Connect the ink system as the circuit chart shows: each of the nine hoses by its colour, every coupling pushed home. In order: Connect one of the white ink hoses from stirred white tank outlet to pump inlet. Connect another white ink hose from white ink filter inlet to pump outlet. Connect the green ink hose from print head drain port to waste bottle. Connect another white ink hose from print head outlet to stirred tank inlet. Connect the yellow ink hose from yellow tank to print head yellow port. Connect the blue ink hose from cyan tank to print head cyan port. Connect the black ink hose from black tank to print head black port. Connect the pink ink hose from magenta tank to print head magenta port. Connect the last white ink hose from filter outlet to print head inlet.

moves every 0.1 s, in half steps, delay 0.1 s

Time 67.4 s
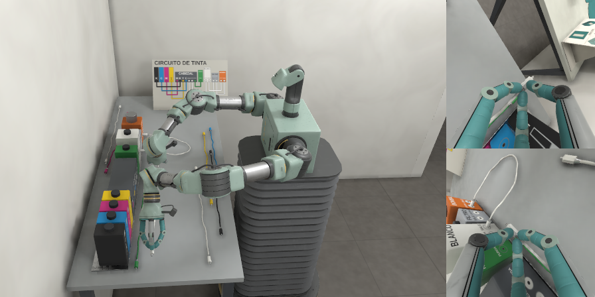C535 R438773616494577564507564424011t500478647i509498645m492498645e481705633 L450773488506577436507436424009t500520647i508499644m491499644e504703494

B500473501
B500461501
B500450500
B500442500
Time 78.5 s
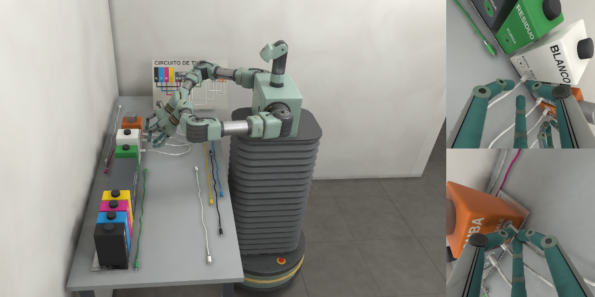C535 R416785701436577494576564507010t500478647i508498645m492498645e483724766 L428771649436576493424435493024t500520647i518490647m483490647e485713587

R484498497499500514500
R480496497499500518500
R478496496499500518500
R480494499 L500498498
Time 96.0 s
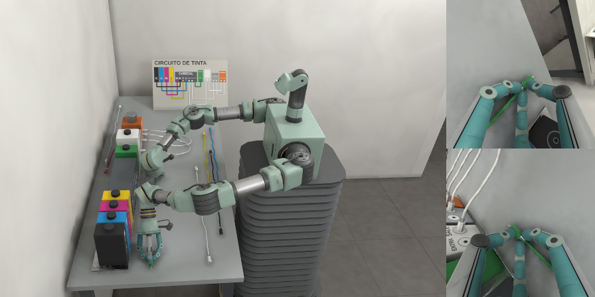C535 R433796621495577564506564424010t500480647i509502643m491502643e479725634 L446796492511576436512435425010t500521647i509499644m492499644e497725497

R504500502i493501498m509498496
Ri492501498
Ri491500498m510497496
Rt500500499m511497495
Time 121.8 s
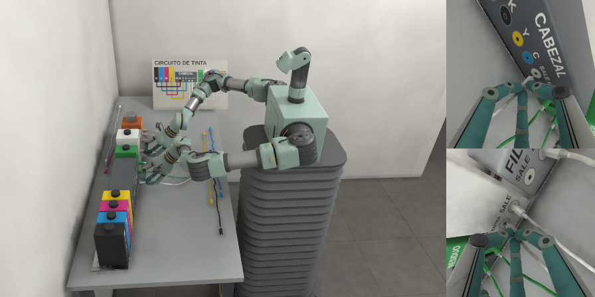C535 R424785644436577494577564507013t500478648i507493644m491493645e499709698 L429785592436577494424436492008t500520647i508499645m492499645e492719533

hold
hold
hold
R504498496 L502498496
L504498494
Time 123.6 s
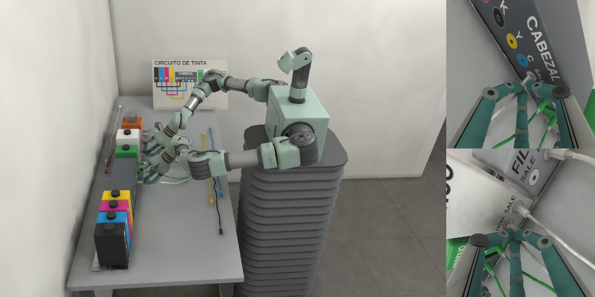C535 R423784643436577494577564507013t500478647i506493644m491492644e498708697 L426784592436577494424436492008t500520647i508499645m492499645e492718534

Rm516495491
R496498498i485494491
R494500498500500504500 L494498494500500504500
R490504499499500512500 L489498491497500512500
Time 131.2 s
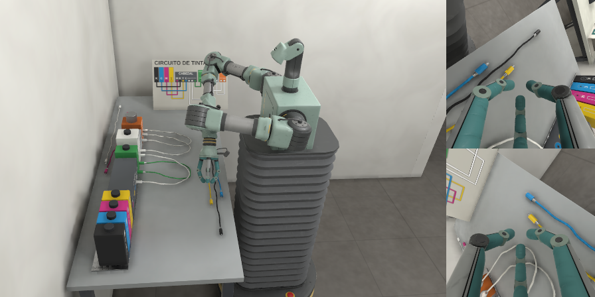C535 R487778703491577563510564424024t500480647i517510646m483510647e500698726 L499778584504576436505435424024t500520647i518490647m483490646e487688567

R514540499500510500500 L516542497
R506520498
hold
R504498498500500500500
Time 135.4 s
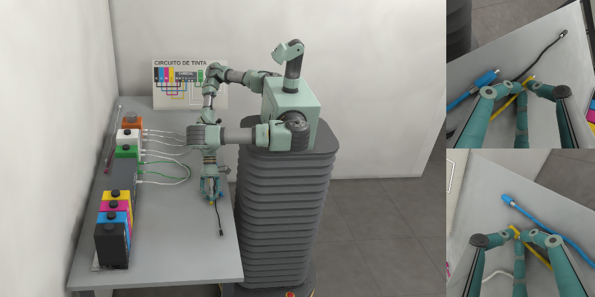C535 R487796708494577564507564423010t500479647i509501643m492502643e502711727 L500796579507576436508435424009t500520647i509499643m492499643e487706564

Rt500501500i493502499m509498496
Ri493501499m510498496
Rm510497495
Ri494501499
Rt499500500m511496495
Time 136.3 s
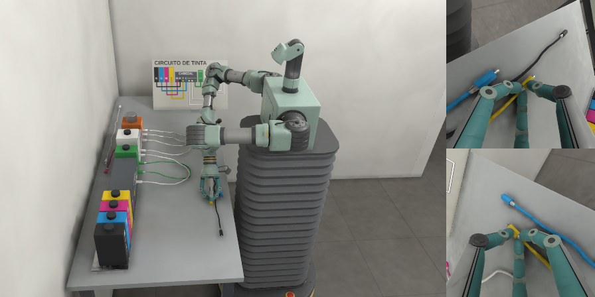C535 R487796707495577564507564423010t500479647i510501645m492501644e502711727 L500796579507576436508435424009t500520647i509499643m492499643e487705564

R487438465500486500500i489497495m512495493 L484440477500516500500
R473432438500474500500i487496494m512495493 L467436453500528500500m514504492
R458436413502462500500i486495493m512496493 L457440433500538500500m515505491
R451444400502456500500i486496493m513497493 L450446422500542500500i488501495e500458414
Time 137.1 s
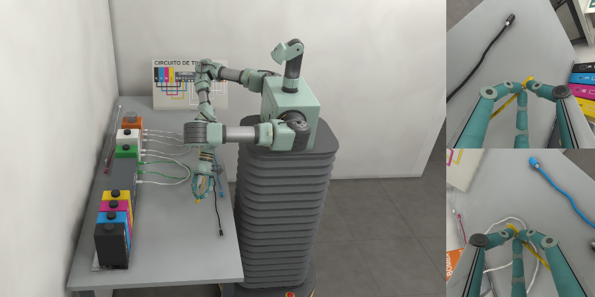C535 R473778681470577557536564432010t500479647i509499645m492498644e488701710 L485778560481577439477436427009t500520647i509499644m493499643e487690541

R451478382500454502500e463514425 L446478440500546500500
R451482378500454502500 L444484442500546500500
R453490376500456500500 L446492448500546500500
R453496374500456500500 L445498452500544502500
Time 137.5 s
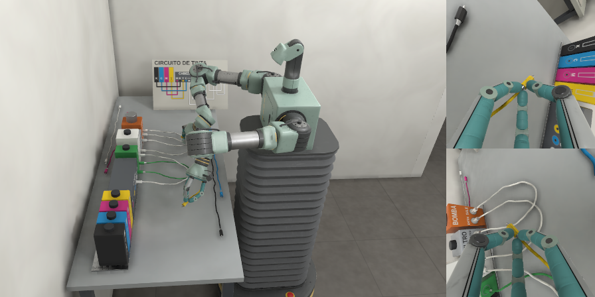C535 R464775660456577547553564445010t500479647i509499645m492497644e481702696 L474776551466577446458436435008t500520647i509499644m493500643e492692524

R455498374500456500500 L449500456500544502500
R455498374498456502500 L449496460500542502500
R457498376498458502500e490546439 L451498464500542502500
R457498378498458502500 L450496470500542502500
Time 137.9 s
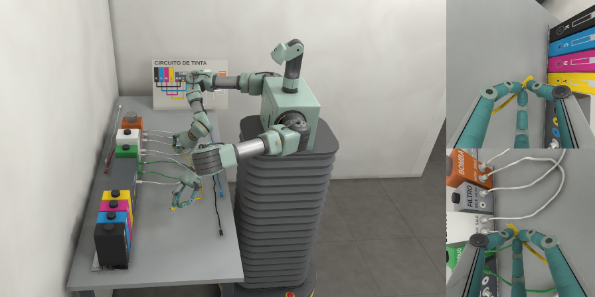C535 R455775638445577534565564460010t500479647i509499645m492497644e478707684 L465776544453577457443436448008t500520647i509499644m493500643e500697508

R461498379498460500500 L450498474500540500500
R461500377500460500500 L449500478500540500500
R463504375500462500500 L451506480500538502500
R463512375498462500500 L453512482500538502500
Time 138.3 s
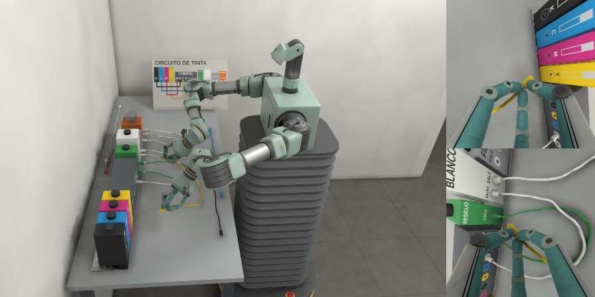C535 R448776617439577521573564477010t500479647i509499645m492497644e477714672 L455777540444577469433436462008t500520647i509499644m493500643e507700498

R465518375498462502500 L453516484500538502500
R465522377498462502500 L453520488500538500500
R467524377498464502500 L454522493500536500500
R467524379498466500500 L456522495500534500500
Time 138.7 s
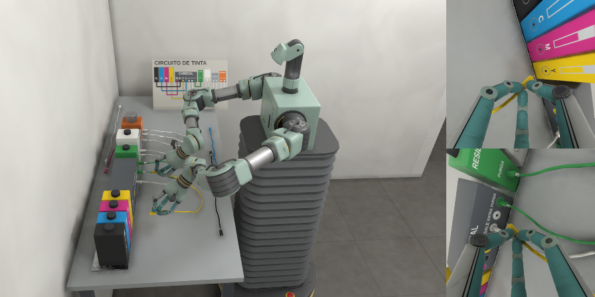C535 R440780592436577506577564495009t500479647i509499645m492497644e478719659 L446781537438577483426436480008t500520647i509499644m493500643e511702493

R467524381498466500500 L456520499500532502500
R464520391498470502500 L456518499500530502500
R462514421498478502500 L454512499500522502500
R461506457498488502500 L456506499
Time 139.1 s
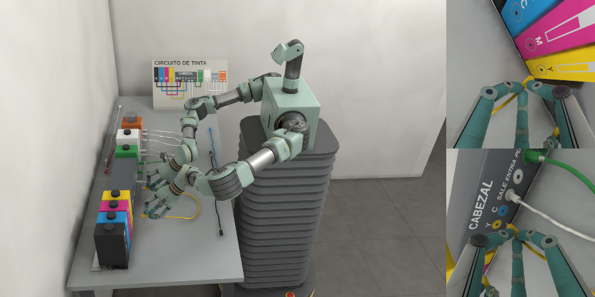C535 R435784575436577496577564506009t500479647i509499645m492497644e481722646 L439784537436577492424436491008t500520647i509499644m493500643e512704492

R471500486 L470500502
R484498499 L486498503
hold
hold
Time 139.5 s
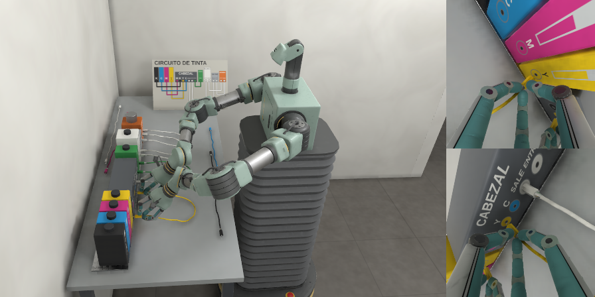C535 R431784573436577494576564507009t500479647i509499645m492497644e481722644 L434785537436576494424436492008t500520647i509499644m493500643e511704494

R504498502500498500500
hold
hold
hold
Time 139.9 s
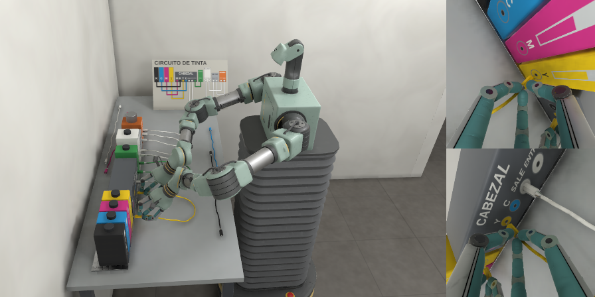C535 R431785573436577494576564508009t500479647i509499645m492497644e481722644 L434785537436576494424435492008t500520647i509499644m493500643e511704494

hold
R502496504 L502496504
R502496506 L503496508
hold
R504498506
hold
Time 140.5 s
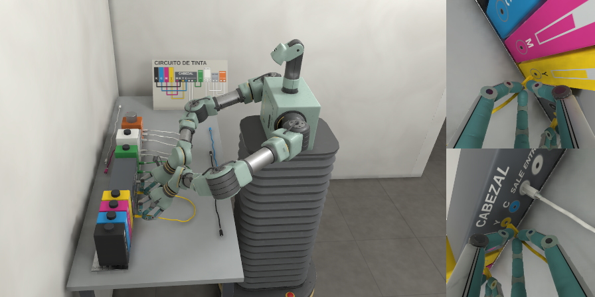C535 R431785573436577494576564508009t500479647i509499645m492497644e481722645 L434785538436576494424435492008t500520647i509499644m493500643e511704494

L502496502
R502496502
L500496502
R498496500 L496496502
R494496500 L488498501
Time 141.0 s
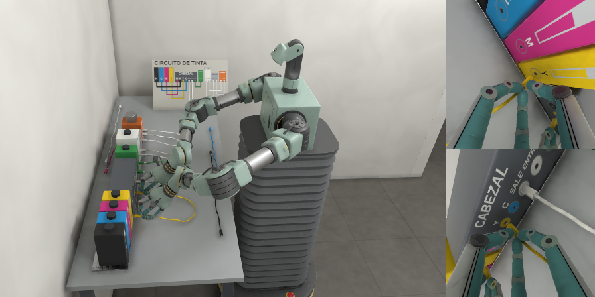C535 R431785573436577494576564508009t500479647i509499645m492497644e481722645 L434785538436576494424435492008t500520647i509499644m493500643e511704494

R490496499 L484498501
R488496501 L484498499
L488496499
R494498504i485496493m514496492
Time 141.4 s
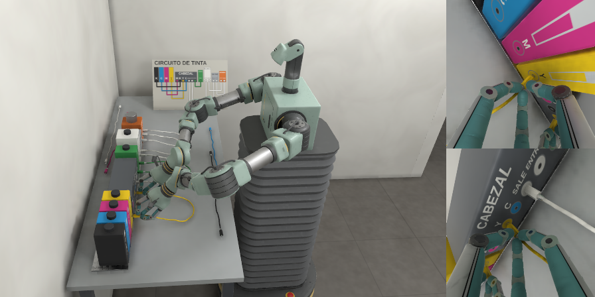C535 R429785573436577493576564508009t500479647i509499645m492497644e481722644 L432785537436577494424436492008t500520647i509499644m494500643e510704495

Rm515495492 L494496502
Ri485495492m515495491
R496498504m516495491
R494498504500502502500i485495492m515495491
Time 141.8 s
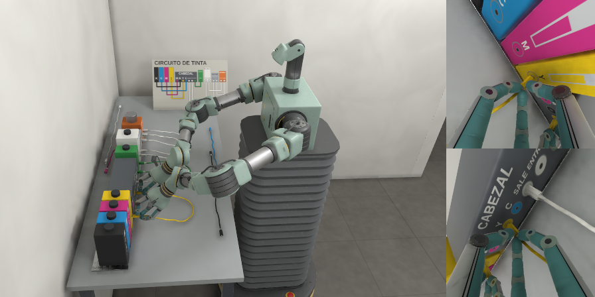C535 R429785573436577493576564508009t500479647i508498646m493496643e481722644 L432785537436577494424436492008t500519647i510498644m494500643e509704496

R490498505499502508500 L490498501499500508500
R483498507499502516500 L484498501499500514500
R477498506499500518500 L478498500497500518500
R473498506499500516500 L474494500497500516500
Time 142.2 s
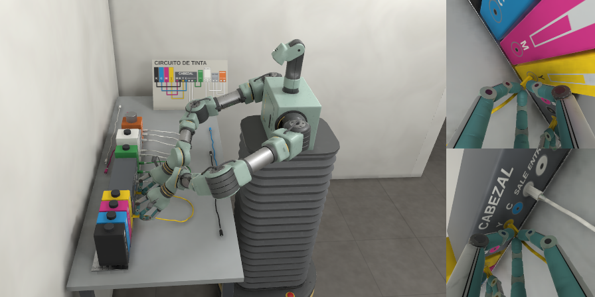C535 R429785573433574493574567507009t500479647i508499646m493496644e482723643 L431785537433574494426433492008t500519647i510496645m494499643e510706495

R473496506499500512500 L476494500497500512500i487504494
hold
L484496499i487505493m514508490
Rm515493490 L484496499500500504500i487506493
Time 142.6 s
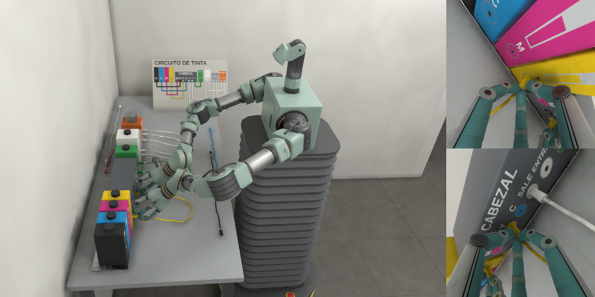C535 R427785572429570492570571507008t500479647i508500646m493498644e482724643 L430785538429570493430429493009t500519647i510495645m494498643e510708496

Rm515492490
hold
R485496507t500503499i500504498m498505500 L488496499i506496502m495497502
R497496508500502502500t500501500i512512500m486513503 L500494500i510494503m485490505
R513490509500502500500i513513500m484515503 L516488501500500500500i511493502m483489505
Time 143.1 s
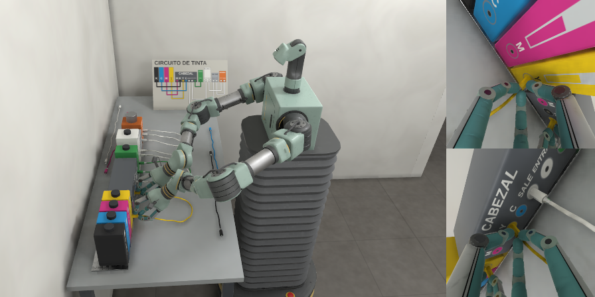C535 R427784573429570492570571507009t500480647i509501646m492501644e482724644 L429784538429570493430428493011t500519647i512494645m493497643e510708495

R533470508500502494500i513512500m485514502 L536468505500500494500i507495501m484490504
R548438507501500490500i503503501m495506501 L550438506501500488500i501499500m497498501
R552416506501500486500i498499501m502499500 L552418506501500486500i498501500m503502499
R548420507503500486500m505496500 L546420505501500486500
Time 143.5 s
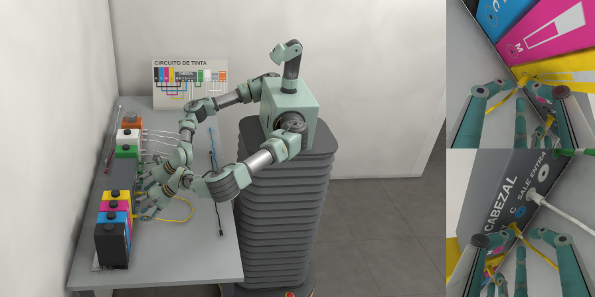C535 R432777574432573493573568507030t500480647i520512646m479514647e480720647 L435777538432573494427432493028t500520647i519489647m479488647e513701491

R530446504501500488500 L528446506501500488500
R514474503
Rm501499500 L502494502
hold
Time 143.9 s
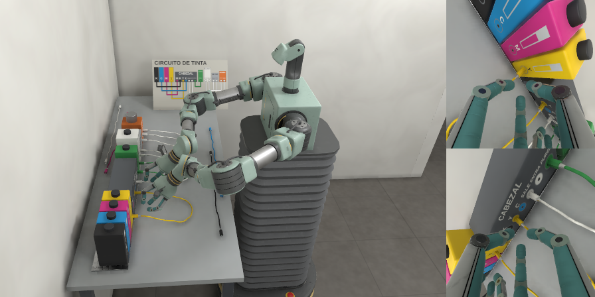C535 R436771574436577493576564508025t500480647i517511647m483511647e479716648 L439771538436577494424436492024t500520647i518490647m482490646e514695490

hold
hold
hold
L504494502
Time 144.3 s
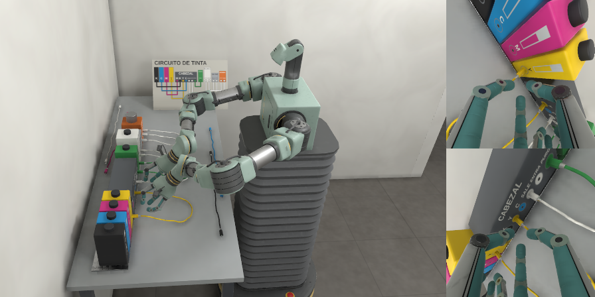C535 R436771574436577493576564508024t500480647i517510647m483510647e479715648 L438771538436577494423436492024t500520647i518490647m482490646e514695490

R502496502
hold
hold
B500499500
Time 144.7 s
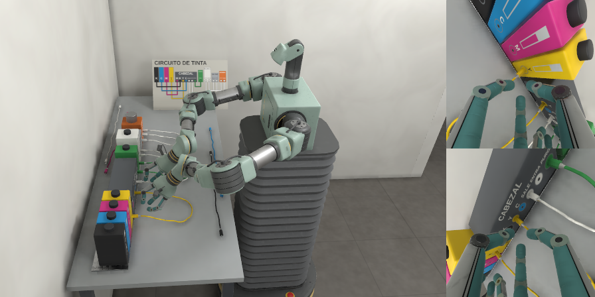C535 R436771574436577493576564508024t500480647i517510647m483510647e479715648 L438771538436577494423436492024t500520647i518490647m482490646e514695490

B500493500
B500481500
B500466500
R501496514 B500453500
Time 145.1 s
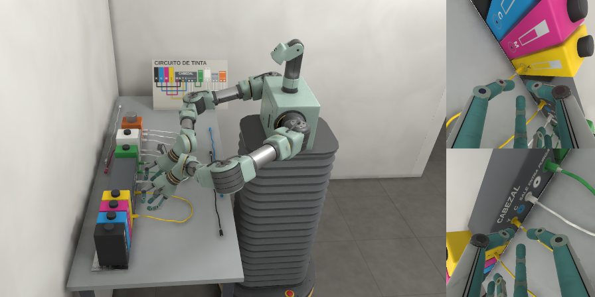C535 R435771582436577494576564508024t500480647i517510647m483510647e478715655 L438771546436577494424436492024t500520647i518490647m482490646e513695498

B499443500
B499438499
L504496500 B499436499
B500438500
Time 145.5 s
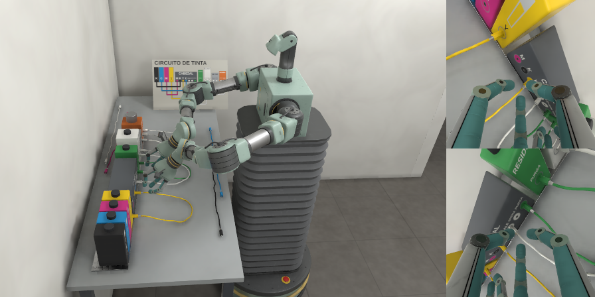C535 R433770607436577493576564507024t500480647i517510647m483510647e476715680 L435770571436577494424436493024t500520647i517490647m482490646e510695522

B500443500
B499452500
B499463499
B500477500
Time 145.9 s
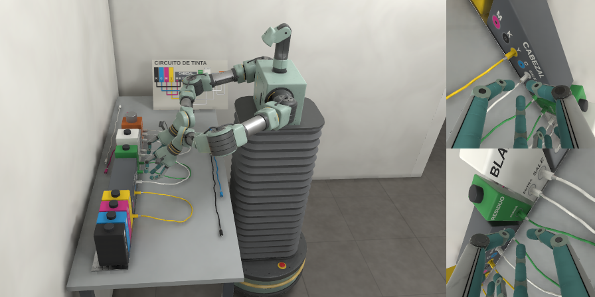C535 R431771627436577493577564507024t500480647i517510647m483510647e474715700 L433770591436577494423436493024t500520647i517490647m482490646e509695542

hold
hold
hold
hold
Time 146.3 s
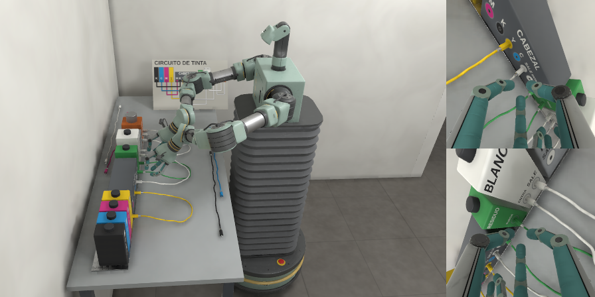C535 R431771628436577494576564508024t500480647i517510647m483510647e474715701 L433771592436577494424436492024t500520647i517490647m482490646e509695544

hold
hold
hold
hold
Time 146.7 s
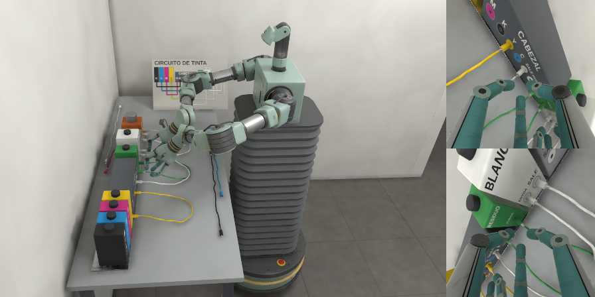C535 R431771629436577493576564507024t500480647i517510647m483510647e474715702 L433770593436577494423436493024t500520647i517490647m482490646e509695545

hold
hold
hold
hold
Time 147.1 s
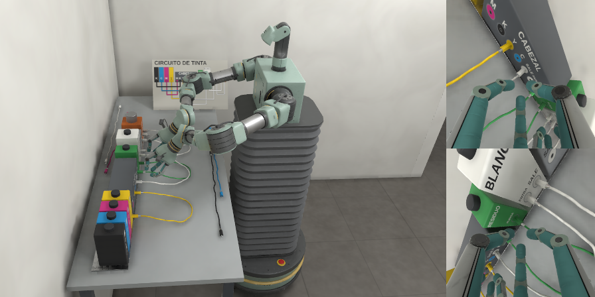C535 R431771628436577494576564508024t500480647i517510647m483510647e474715702 L433771592436577494424436492024t500520647i517490647m482490646e509695544

R516496531500510500500 L518494499500490500500
R530494556500520500500 L537494491500480500500
R546492588500532500500 L559494482500468500500
R555492602500538500500 L574494479498460500500
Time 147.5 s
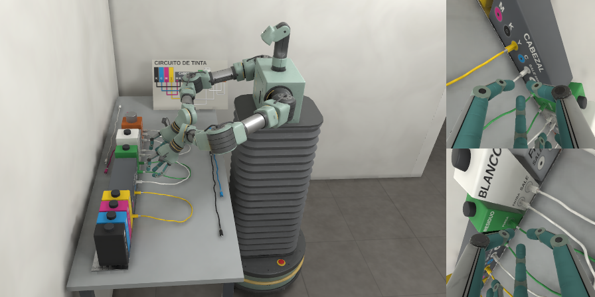C535 R436770638436577501577564498024t500480647i517510647m483510647e473715706 L440770590438577487425436483024t500520647i517490647m482490646e510695544

R560492611500542500500 L580492482498456500500
R562494611502544500500 L579492484498454500500
R562494609502546500500 L579492486500454500500
R562494607502546500500 L581494488500454500500
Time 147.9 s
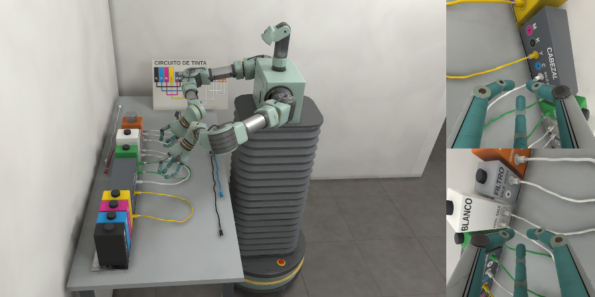C535 R445770655438577515574564482024t500480647i517510647m483510647e472711714 L452769587442577472431436466024t500520647i517490647m482490646e510695544

R565494605500546500500 L581496492498454500500
R565496603502546500500 L579498496498454500500
R567496599502546498500 L576498502498454500500
R565496595502546498500 L576498504498452500500
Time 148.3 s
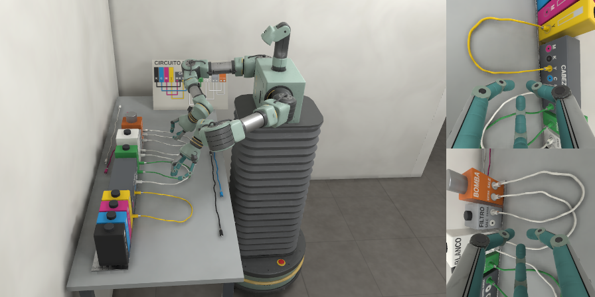C535 R457769674444577532566564461024t500480647i517510647m483510647e470701717 L467769585453577456444436447024t500520647i517490647m482490646e506693548

R568496591500546498500 L576498508498452500500
R566498589500548500500 L576498510500452498500
R568498585500548500500 L575496514500454498500
R566498581502548500500e501468508 L575496515500454498500
